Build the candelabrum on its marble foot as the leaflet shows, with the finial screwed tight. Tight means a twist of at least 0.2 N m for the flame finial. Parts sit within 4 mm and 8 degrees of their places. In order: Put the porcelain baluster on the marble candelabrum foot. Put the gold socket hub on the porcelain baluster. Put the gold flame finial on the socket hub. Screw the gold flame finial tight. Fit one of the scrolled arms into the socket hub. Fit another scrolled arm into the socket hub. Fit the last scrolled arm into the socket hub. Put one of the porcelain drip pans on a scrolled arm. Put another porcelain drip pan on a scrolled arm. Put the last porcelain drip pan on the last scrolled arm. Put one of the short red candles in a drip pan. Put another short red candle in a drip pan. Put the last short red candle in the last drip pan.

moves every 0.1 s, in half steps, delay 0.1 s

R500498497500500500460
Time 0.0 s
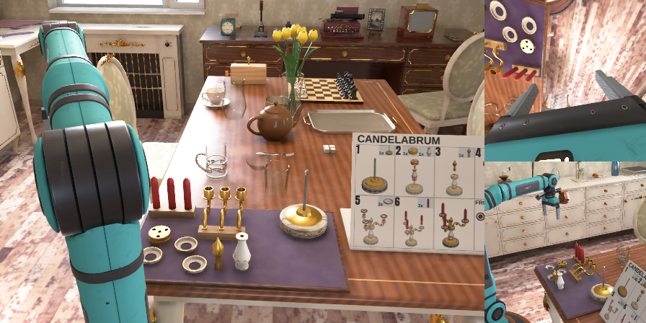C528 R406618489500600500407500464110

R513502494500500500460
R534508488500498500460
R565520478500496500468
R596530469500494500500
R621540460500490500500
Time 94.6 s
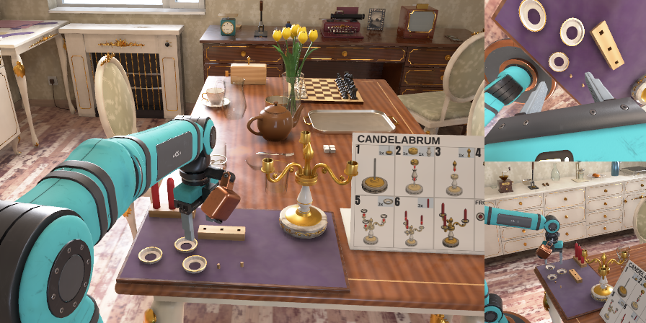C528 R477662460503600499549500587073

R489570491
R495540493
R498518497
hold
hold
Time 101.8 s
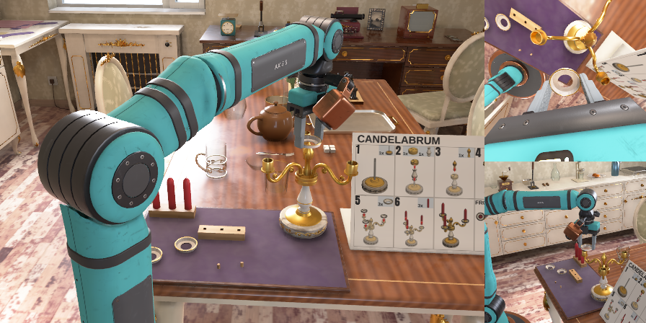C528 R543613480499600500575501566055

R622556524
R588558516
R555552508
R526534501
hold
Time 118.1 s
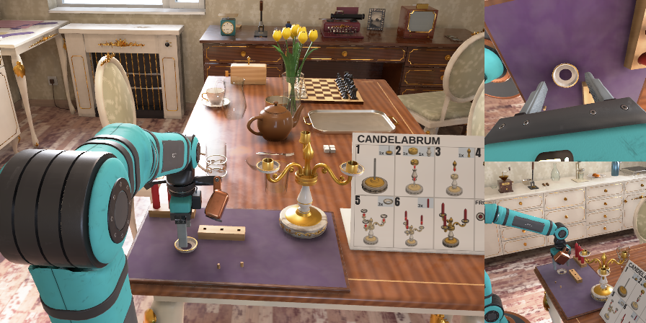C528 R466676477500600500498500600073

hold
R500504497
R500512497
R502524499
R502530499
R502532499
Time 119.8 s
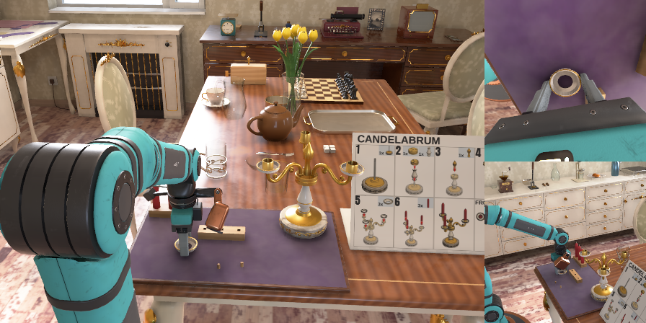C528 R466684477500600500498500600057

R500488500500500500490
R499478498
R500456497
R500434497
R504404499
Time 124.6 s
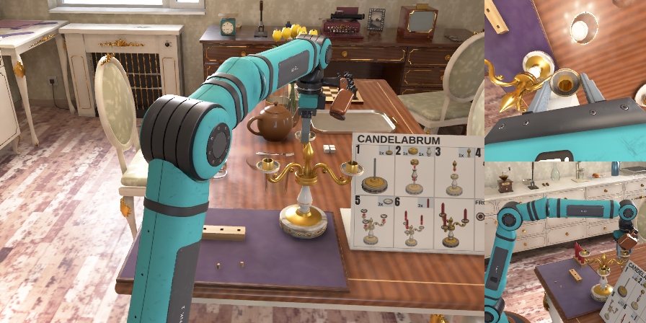C528 R545632530500600500515500599056

hold
R499502498
hold
hold
R499500498500502500515
hold
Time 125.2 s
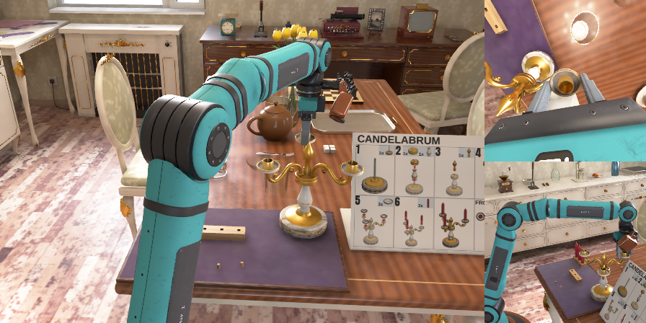C528 R545633530500600500515500599056

hold
R499496496
R499490496
R499482496
R498464497
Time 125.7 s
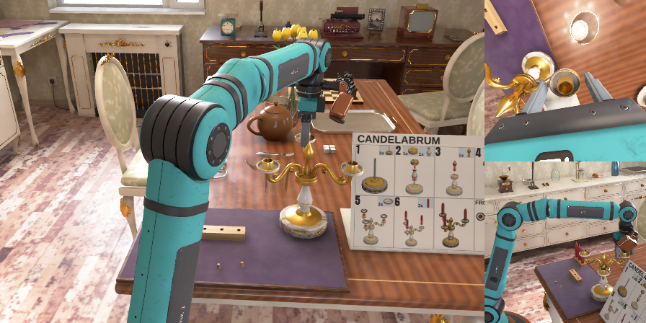C528 R545634530500600500516500599071

R499440498
R489436495
R473452492
R444480486
R410502480
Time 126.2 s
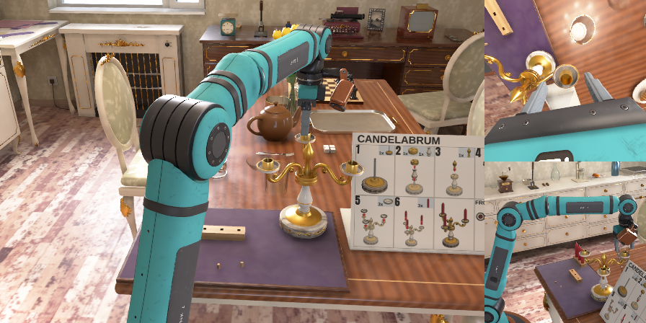C528 R544625530500600500516500599071

R385518473500500500466
R369526471
R362532468
R359536467
R359538467
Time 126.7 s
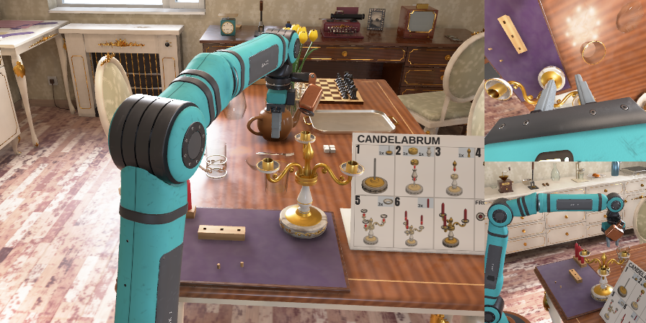C528 R522628525500600500516500599037

R359542467
R358544469
R359546467
R360548469
R363548470
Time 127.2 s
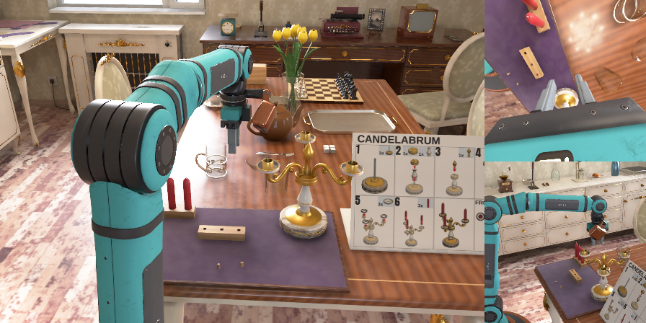C528 R493637520500600500516500599037

R372552471
R385552473
R409550479
R438542485
R464534491
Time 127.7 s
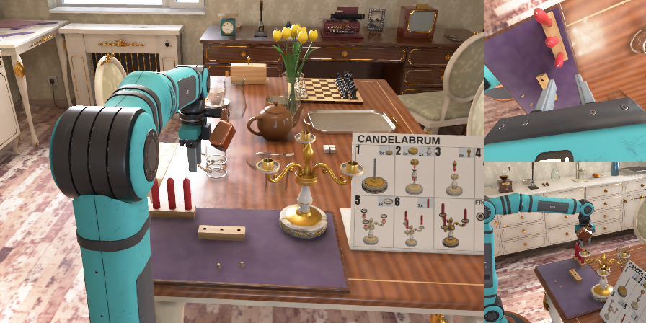C528 R469648514500600500516500599037

R482530496
R493534497
R497542500
R499546498
R499544498
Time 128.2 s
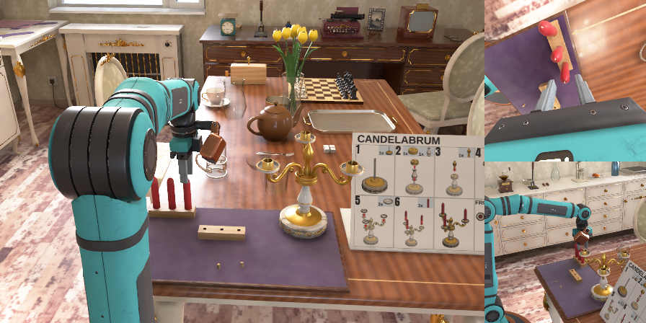C528 R464656514500600500516500599037

R500538497
R499526498
R499514498
hold
hold
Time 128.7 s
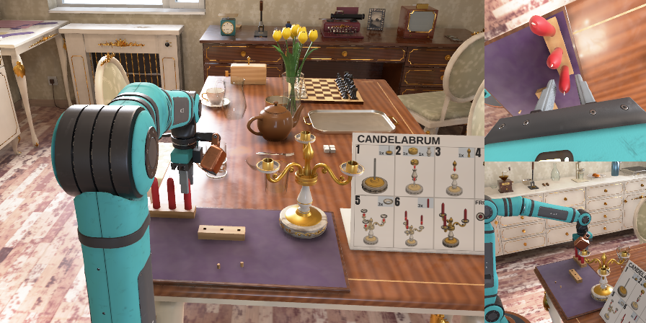C528 R464663514500600500516500599037

hold
R499498496500500500491
R499498496500500500462
hold
R499498496
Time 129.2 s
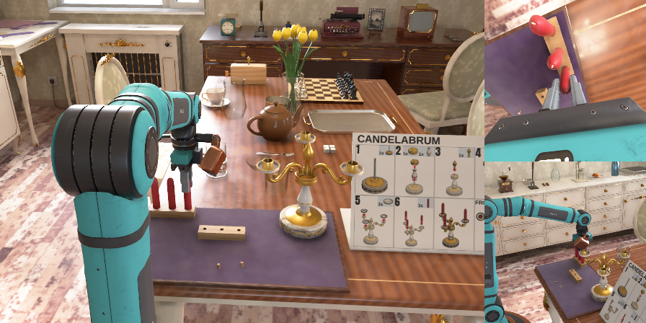C528 R464664514500600500516500599019

hold
hold
R499490498
R499478498
R499456498
R499432498
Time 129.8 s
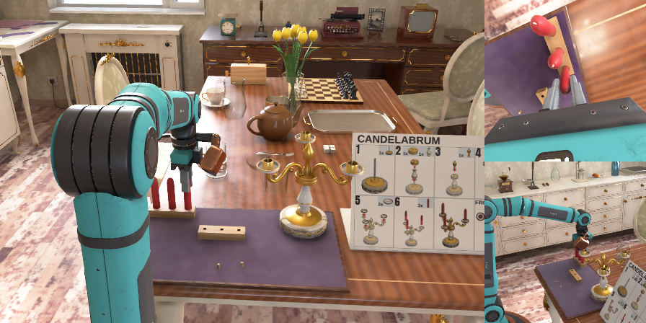C528 R464663513500600500516500599019

R505400497
R514374495
R532356490
R550352484
R575356478
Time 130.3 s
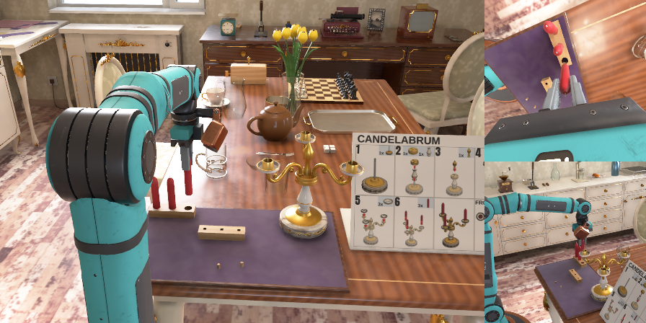C528 R466643513500600500516500599019

R595366472
R613382469
R625396465
R637412462
R646424457
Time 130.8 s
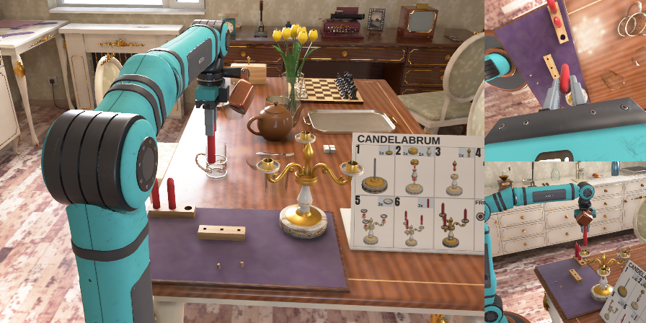C528 R485617508499600500516500599019

R651438454
R654446454
R657458452
R660464453
R663472453
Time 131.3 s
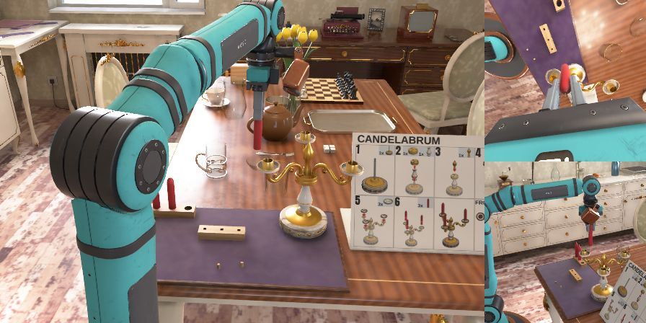C528 R515605500499600500516500599019

R663478453
R663488453
R660496453
R649506458
R633514462
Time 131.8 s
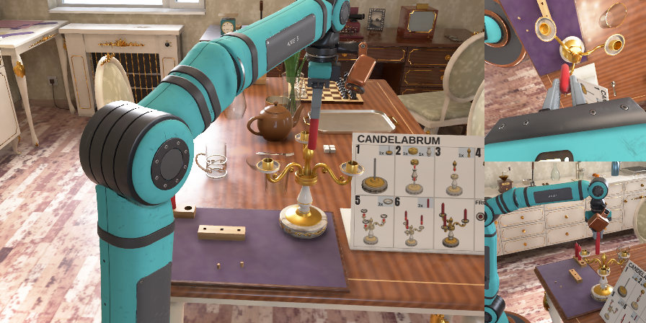C528 R547601491499600500516500599019

R600520471
R568524479
R537518486
hold
hold
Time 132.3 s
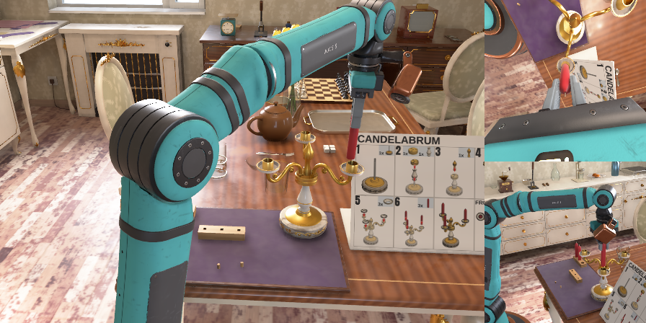C528 R567604485499600500516500599019

hold
hold
R499500498
R499504498
R499510498
R500512497
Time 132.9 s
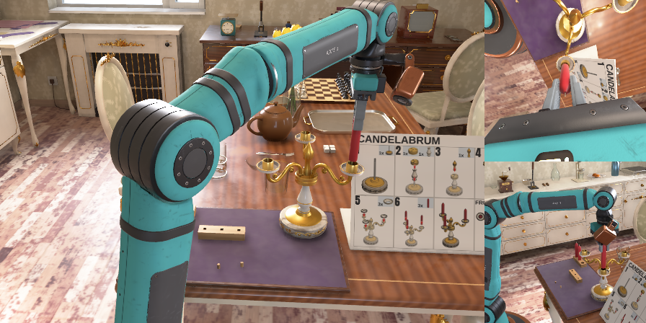C528 R568605485500600500516500599019

R500512497
R499512498
R499512498
R498512497
R498510497
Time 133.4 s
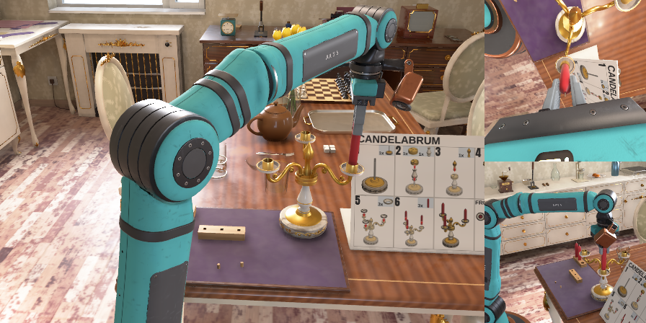C528 R568608486500600500516500599019

R498510497
R499510498
R499512498
R499512498
R498512497
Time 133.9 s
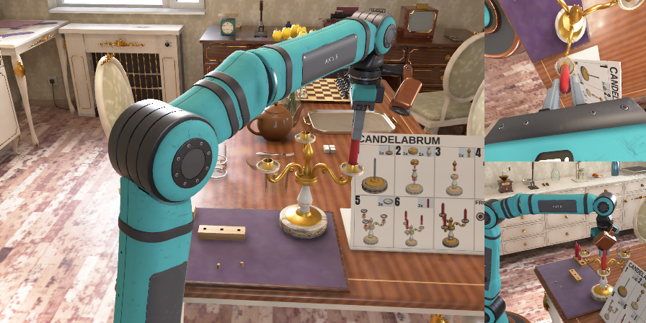C528 R568611486500600500516500599019

R498510497
hold
R499496498
R499496498
hold
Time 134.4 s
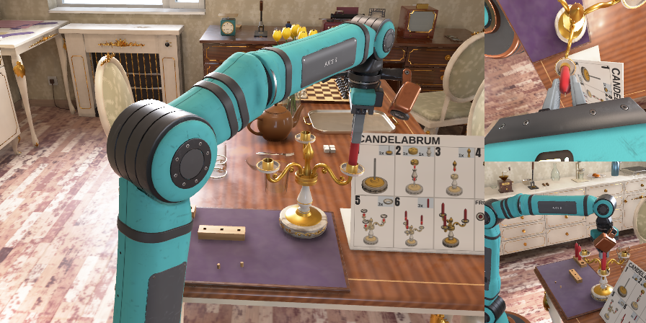C528 R568613485500600500516500599019

hold
hold
hold
R498498497500500500517
hold
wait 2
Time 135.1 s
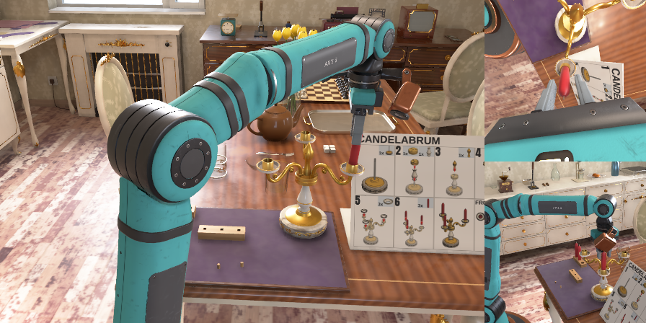C528 R568613485500600500516500599036

R499496498
R499490498
R499478498
R499454496
R499430496502498499505
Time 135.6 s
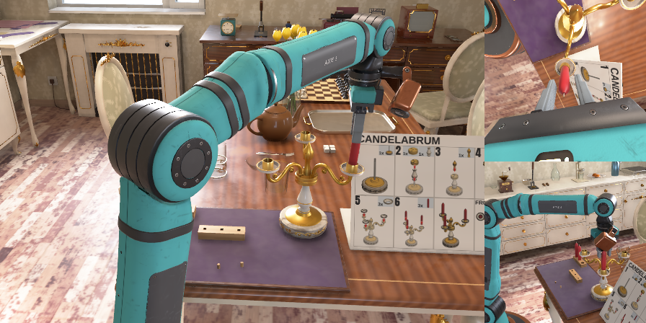C528 R568611486500600500516500599036

R484430499
R465450505
R432480514500500500497
R399502523
R373520529
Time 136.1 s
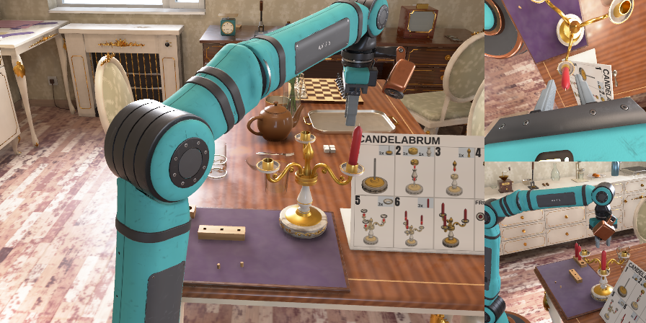C528 R561602487500600500515500599038

R360532531
R357542533
R356546531
R356548531
R356550531
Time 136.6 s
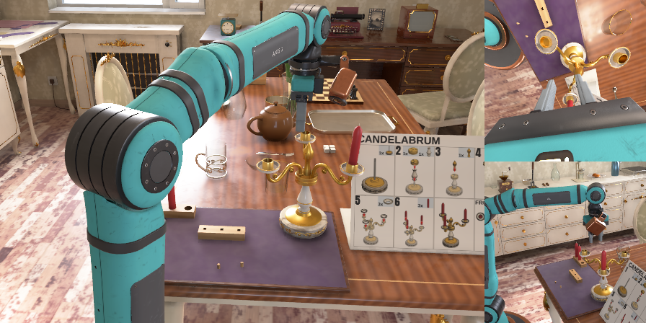C528 R533610494501600500516500599038

R357552533
R357554533
R356556531
R356556529
R357558530
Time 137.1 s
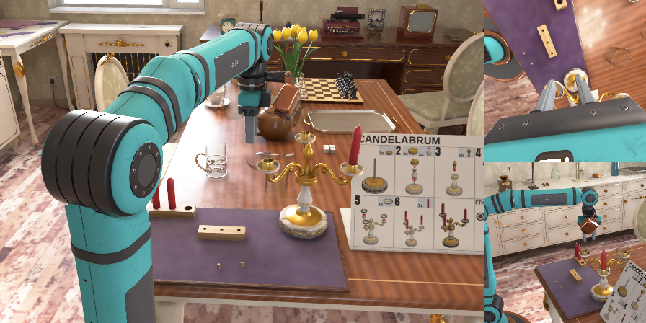C528 R504621501501600500516500599038

R358560532
R359564534
R362566534
R364570533
R367574531
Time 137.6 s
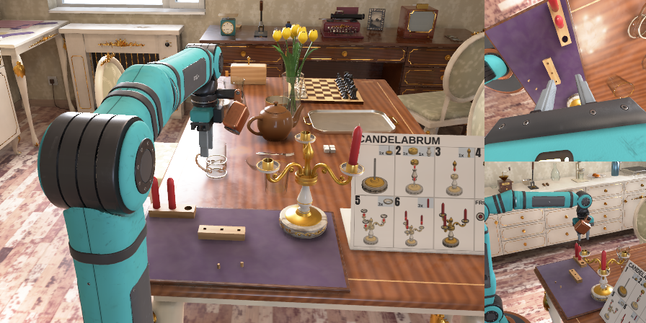C528 R476634508501600500516500599038

R379576527
R394576524
R422566518
R449554511
R473542504
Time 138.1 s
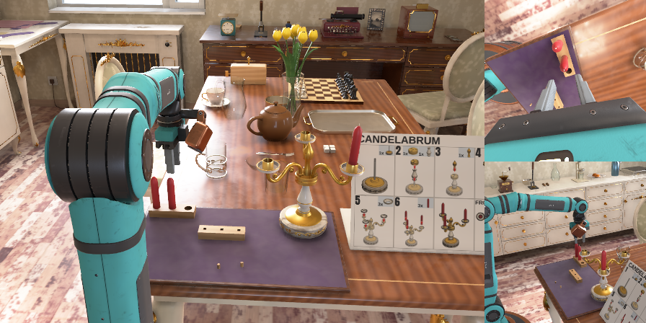C528 R455649514501600500515500599038

R488534501
R496536498
R499542498
R499546498
R499544498
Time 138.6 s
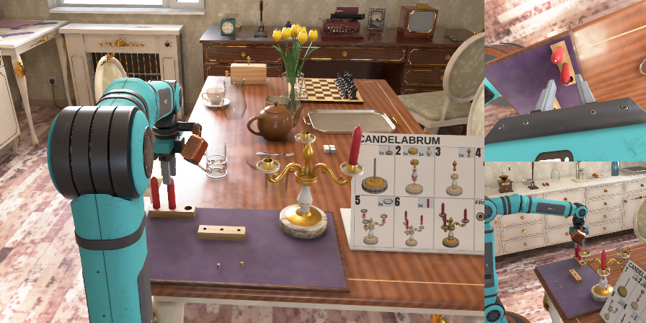C528 R452657514500600500515500599038

R499536498
R499524498
hold
R500504497
hold
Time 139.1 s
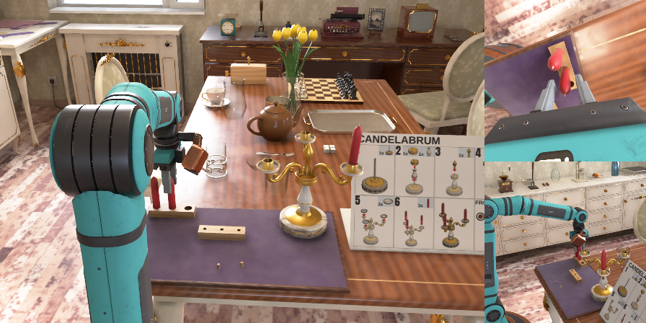C528 R452664514500600500515500599038

hold
hold
R499498498500500500462
hold
hold
hold
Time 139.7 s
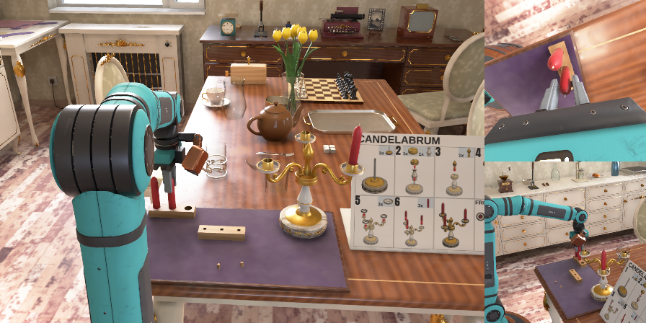C528 R452664514500600500515500599020

R499494498
R500486497
R500472497
R500450497
R502426496
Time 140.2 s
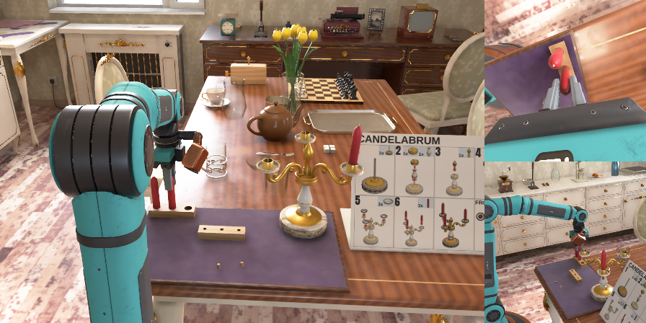C528 R452662514500600500515500599019

R510396493
R527376486
R548364478
R571366469
R591374462
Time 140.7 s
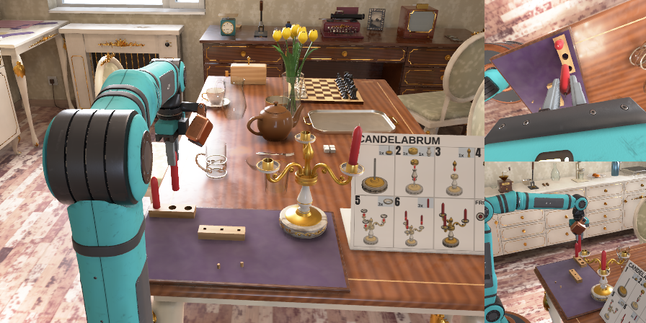C528 R457640512500600500515500599019

R606384456
R617394451
R625404448
R631412446
R636420443
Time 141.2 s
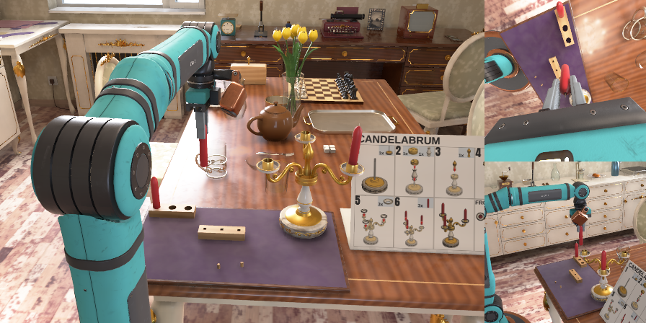C528 R480618503499600500515500599019

R639430440
R641438439
R634452444
R619468450
R589490464
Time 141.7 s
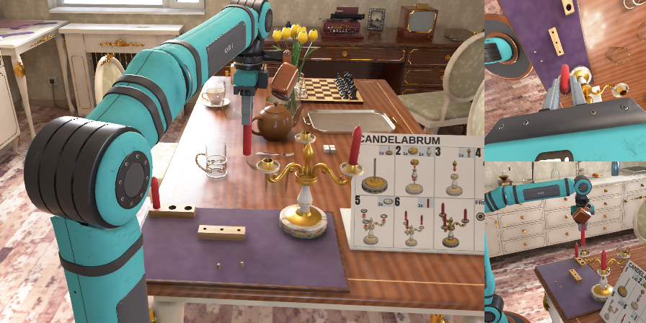C528 R507605492499600500515500599019

R559504476
R530508486
hold
hold
hold
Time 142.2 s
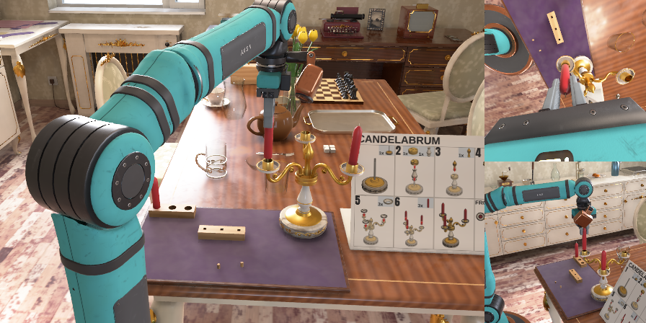C528 R517605488500600500515500599019

hold
R499500498
R499504498
R499508498
R499510498
R500512497
R500512497
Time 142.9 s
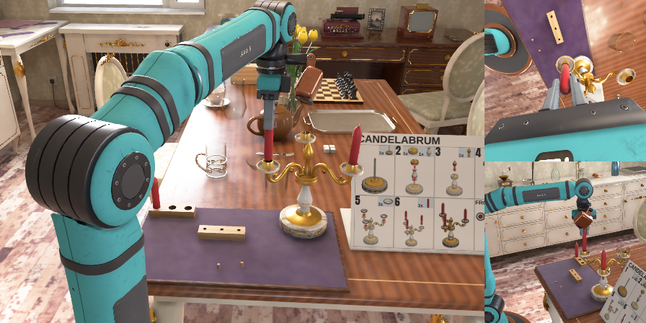C528 R517606488500600500515500599019

R500512497
R499512498
R499512498
R499512498
R499512498
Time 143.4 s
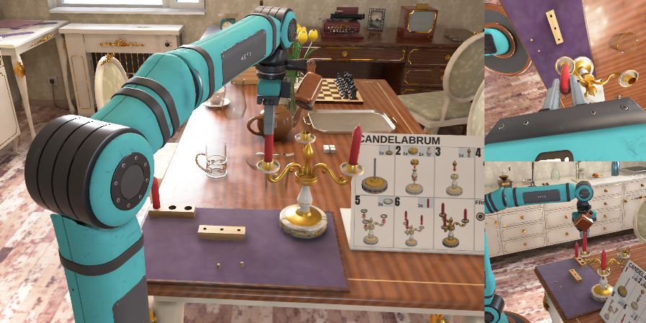C528 R517610488500600500515500599019

R500512497
R500512497
R500512497
R499508498
hold
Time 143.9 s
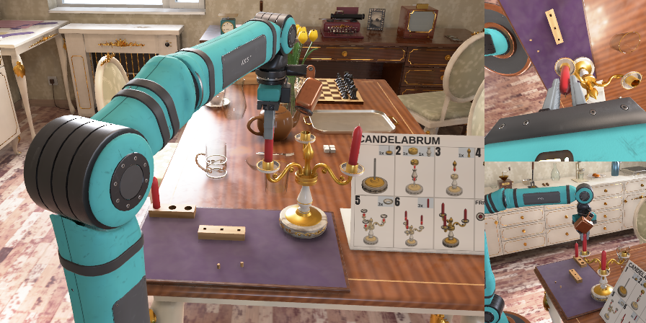C528 R517613488500600500515500599019

hold
R500500497502500499517
hold
hold
R498496497
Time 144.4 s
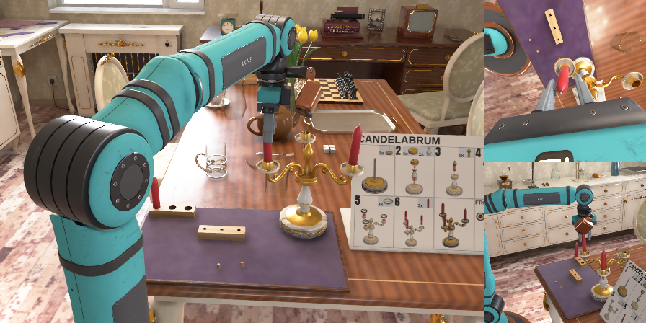C528 R518613489500600500516500599036

hold
R498490497
R498478497
R498454497
R498428497500500500505
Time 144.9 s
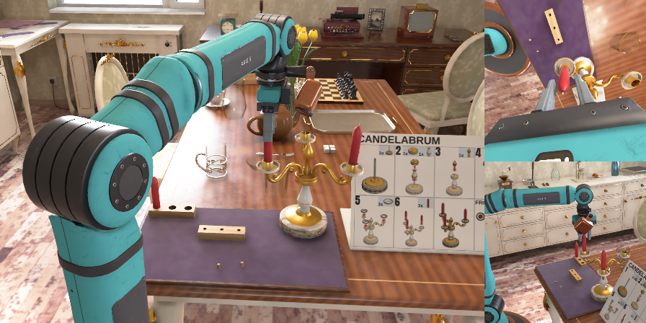C528 R517612488500600500516500599036

R486424500
R467438506500500500497
R437474518
R405510528
R380542538
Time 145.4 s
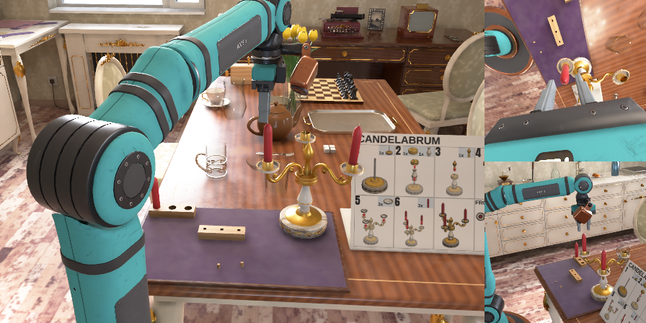C528 R513601490500600500516500599038

R368562542
R365574544
R365580542
R367586541
R369588539
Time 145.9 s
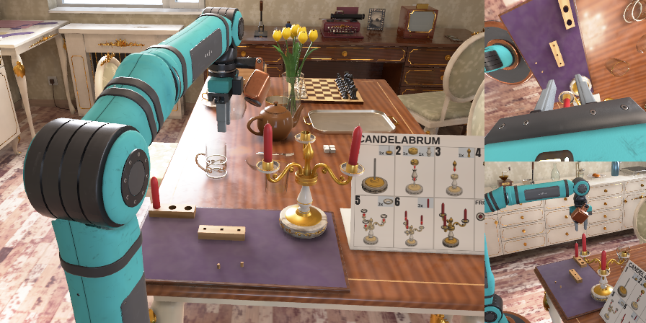C528 R488613499501600500516500599038

R370592541
R371594540
R373598539
R375602538
R385600535
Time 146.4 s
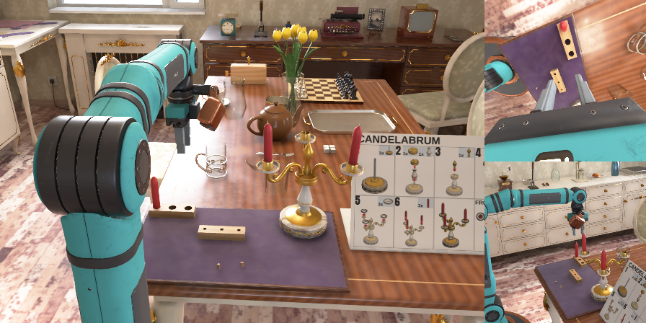C528 R462632507501600500516500599038

R398596533
R424578524
R447562515
R471546508
R487536502
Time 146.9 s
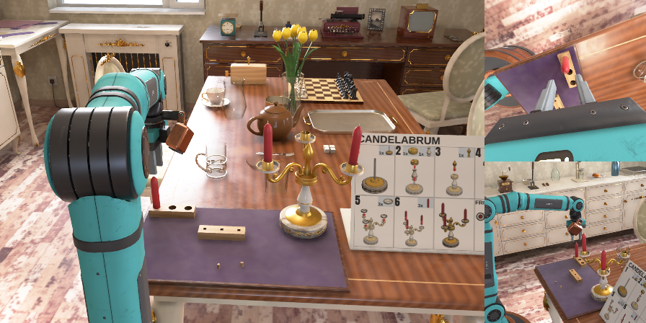C528 R443650514501600500516500599038

R496536501
R499542498
R500546497
R500544497
R500534497
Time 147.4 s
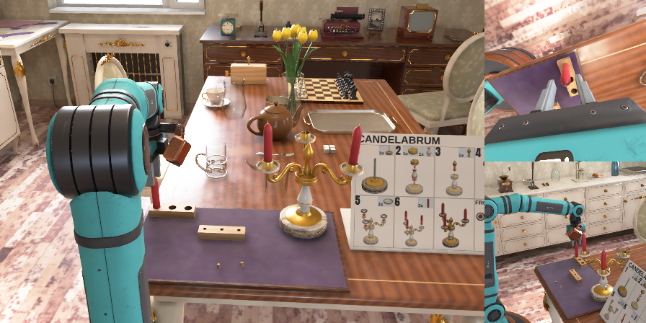C528 R441659514500600500516500599038

R500524497
hold
hold
hold
R499498498
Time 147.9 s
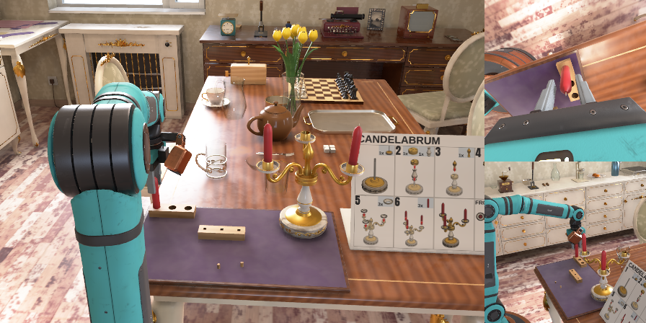C528 R441664514500600500516500599038

hold
hold
R499498498500500500462
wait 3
R500494497
R500486497
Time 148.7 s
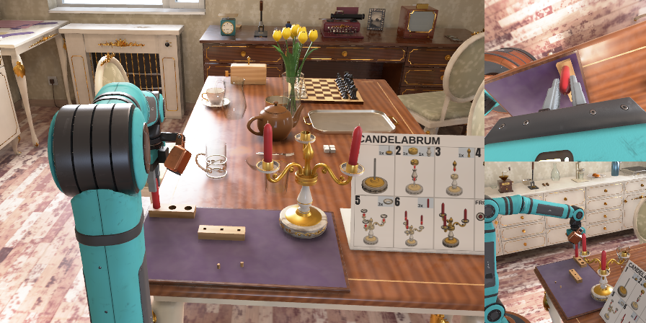C528 R441664514500600500516500599019

R500472497
R500452500
R507430500
R527406503
R553390506
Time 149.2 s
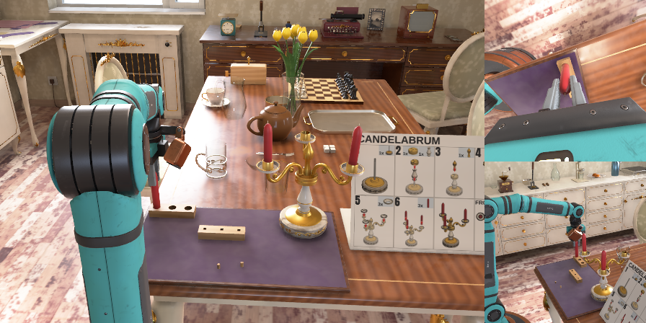C528 R441658515500600500516500599019

R586386510
R611392515
R628402517
R636410519
R642418520
